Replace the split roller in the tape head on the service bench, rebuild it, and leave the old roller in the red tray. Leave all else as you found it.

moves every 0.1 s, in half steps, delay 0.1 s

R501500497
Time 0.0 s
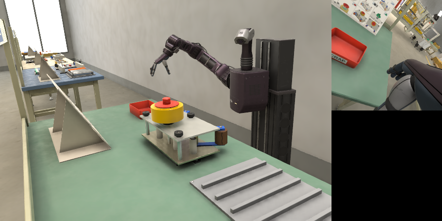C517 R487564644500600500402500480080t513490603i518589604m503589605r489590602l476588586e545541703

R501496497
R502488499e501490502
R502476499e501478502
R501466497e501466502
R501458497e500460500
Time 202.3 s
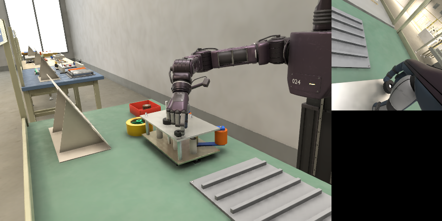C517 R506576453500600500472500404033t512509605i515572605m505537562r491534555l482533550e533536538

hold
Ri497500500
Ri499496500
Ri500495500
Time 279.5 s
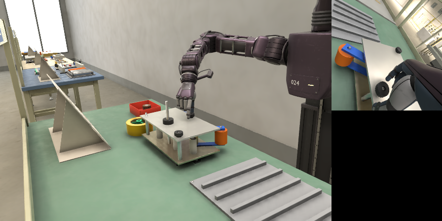C517 R517577494500600500471500404032t513508605i513570605m505536562r492534555l482533550e550519576

R497496531
R491498527
R492500529i500493501
R507500534i500491501
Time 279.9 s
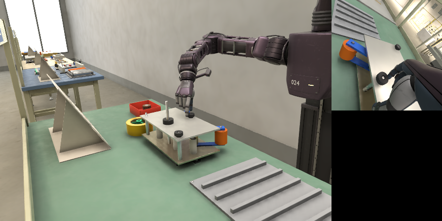C517 R516577501500600500471500404035t513508605i512575605m505536562r492534555l482533550e553521580

R534500532i501491500
R551498517i501494500
R552498480i501499500
R534500450i500502500
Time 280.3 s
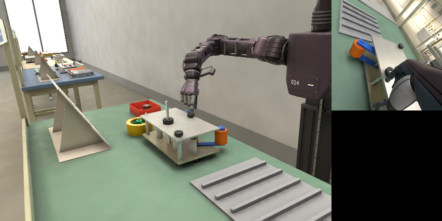C517 R524576504500600500471500404030t512508605i513567605m505536562r492534555l482533550e558524585

R497502441i500503500
R466500457e464476458
R460500490
R467498515
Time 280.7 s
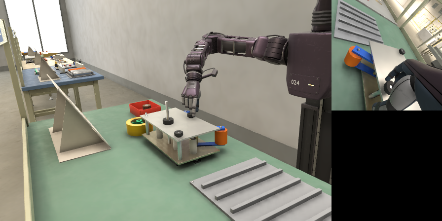C517 R521577495501600500471500404032t513508605i513570605m505536562r492534555l482533550e552520578

R475498525
R482500526501500502500
R493502531i499493500
R509500535i500491500
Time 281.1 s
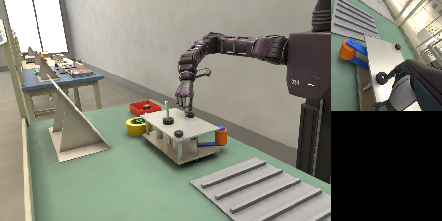C517 R515577501500600500471500404034t512508605i512574605m505536562r492534555l482533550e553521580

R534498532
R551498515i501495500
R552498480i500501500
R534500450i500503500
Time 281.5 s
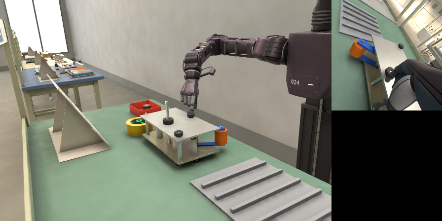C517 R524577504500600500471500404030t512508605i512567605m505536562r492534555l482533550e557523585

R497500443
R466502451
R457502465e466484457
R466502479e478488470
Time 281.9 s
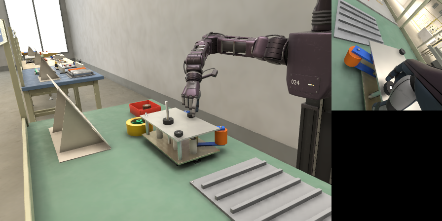C517 R519577494500600500471501404032t513508605i512570605m505536562r492534555l482533550e550520576

R483500489e490494485
hold
hold
hold
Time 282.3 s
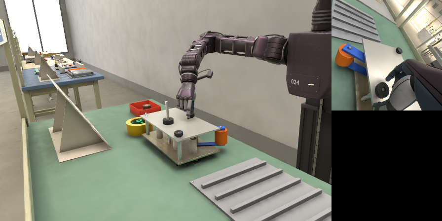C517 R517577492500600500471500404032t512508605i512570605m505536562r492534555l482533550e548519574

Rt500503499i500496500
Rt500504499i500495500
R502500499t500504500i500495500
Rt500505500i500495500
Ri500495500
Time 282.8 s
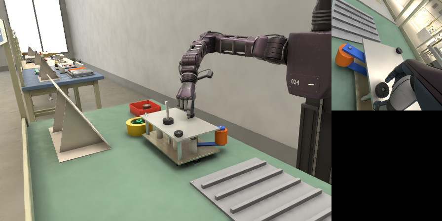C517 R517577493500600500471500404025t513512604i512565605m505536562r492534555l482533550e548519574

Rt500504500i500495500
Rt500504500i500495500
Rt500504500i500495500
Rt500504500i500495500
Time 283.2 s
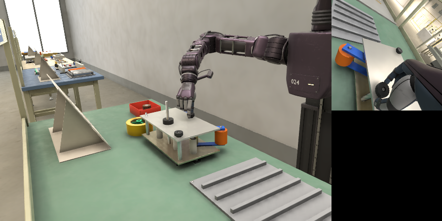C517 R517577493500600500471500404016t513518604i513559605m505536562r492534555l482533550e548519574

Rt500504500i500497500
Rt500504500i500501500
Rt500501500i500496500
Rt501510498i502487497m500500499r500500499l501500499
Rt501514496i502482495m501500497r500500497l501500498
R502500499500502500500t501515496
R504500500500518500500t502517495i503482494m500500497l500500498
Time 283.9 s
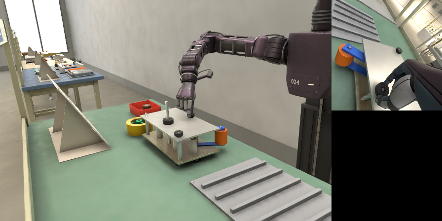C517 R517577492500600500471500404012t513522604i512556605m505536560r492534554l482533549e548519574

R504500500500540500500m500500497r500500498l500500498
R504500499500554500500i503481493r500500498
R502498499500558500500t504520493i503477491m500500497r500500498l500500498
R502498499500558500500t506524492i504474490r500500498
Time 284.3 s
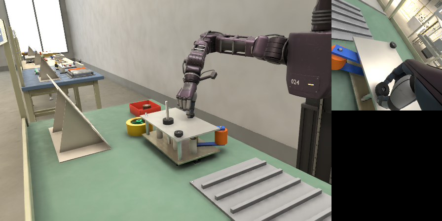C517 R517577492500600500445500417011t510522604i513556605m506536557r492534551l482533546e549519574

R500498500501560502500t508527490i504472488m500500498r500500498l500501498
R500498500501560502500t510530488i506470486m500501498r500500498e485490478
R501498502500558500500t512533486i506469485r500501498l500501498
R504498500500546500500t514533485
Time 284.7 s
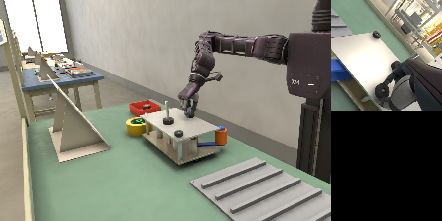C517 R516577493500600500416500446009t506523604i514553605m506537554r492534549l482534544e546517570

R507498495501532502500t513531486m500501499l500501499
R506498493501522502500
R506498493500518500500t515530486r499501499
R507498495499518498500
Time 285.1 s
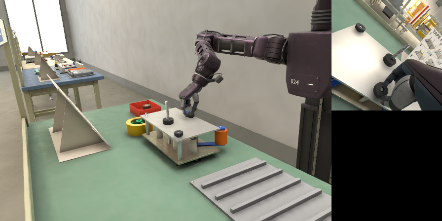C517 R516577493499600500406499467008t505525603i514553605m506538553r492535548l482535543e544517567

R507498495500520500500
R506498493500532500500t518530485i505471485r500501500e487486473
R507498491500546500500e482470453
R507496484499554498500t516528486i506474486e481456434
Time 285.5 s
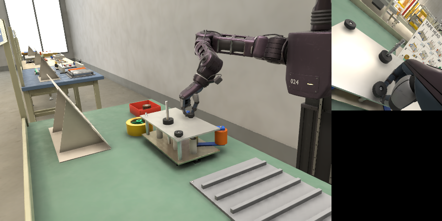C517 R516578494500600499401499486004t507528602i513551604m506538552r491536547l482535543e541514561

R506496483501554497500t508526488i505473485e486440426
R507496484500538500500e493450443
R506496487500518500500e498476473
Re501490491
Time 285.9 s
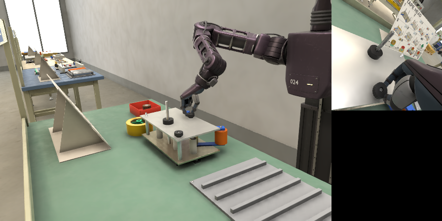C517 R516578494499600500402499519001t501531601i514551604m506538552r491536547l482535543e539506551

hold
hold
R508494486t513519492i504475487m500500501
Rt512507499i501488495m500499504r500500501l500500501
R508494486500492500500t510487504i499509501m500499507r500499503l500499503e503490501
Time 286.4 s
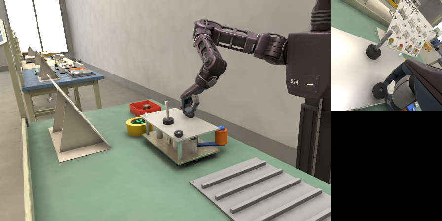C517 R516578494500600500402500520000t501532601i514550604m506538553r491536547l482535543e539505551

R506496487500484500500t509478503i499519501m500499508r500499505l501497505
R505496490500474500500t511477503i499520501l501498505
R502500495502468499500t512482500i500513500m500500503
R501500502502466499500t504494500i500504500r500500502
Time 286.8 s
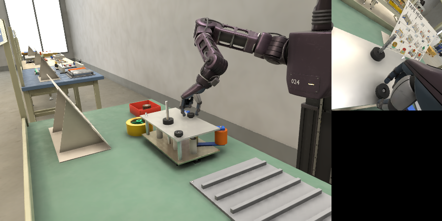C517 R517577492499600500400499506030t511510604i512569606m506537561r492535552l482533548e541505553

R501500502500464500500t501500500i500499500l500500502
R502498499499462498500t498503500r500500502
R504498499500462500500l500500501e513526544
R502500499500462500500r500499501
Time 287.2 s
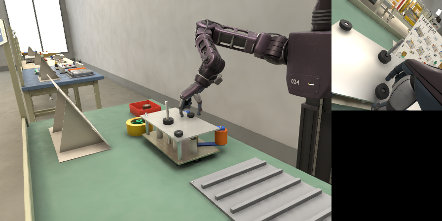C517 R517577492500600500402500480033t513508604i513570606m506537562r492535554l482533550e543508561

R502500499500462500500e514536546
R502498499500462500500
R502500499500462500500e514532535
R502500499500462500500
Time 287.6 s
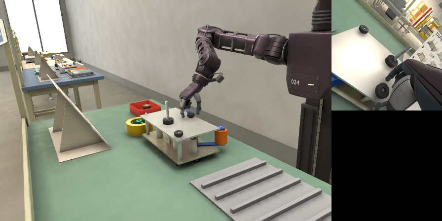C517 R517577493500600500411500454032t513508604i513570606m506537562r492534555l482533550e546514569

R502500499500462500500
R502498499500462500500
R502500499499462498500e511518522
R502500499499462498500
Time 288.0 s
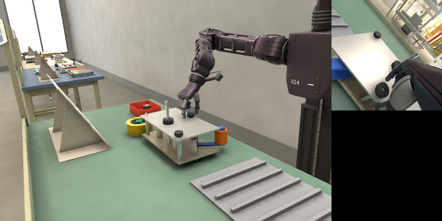C517 R517577493500600500427500431032t513509604i513570606m506537562r492534555l482533550e548517573

R502500499500462500500
R501498497500462500500
R501498497500462500500
R501500497500464500500
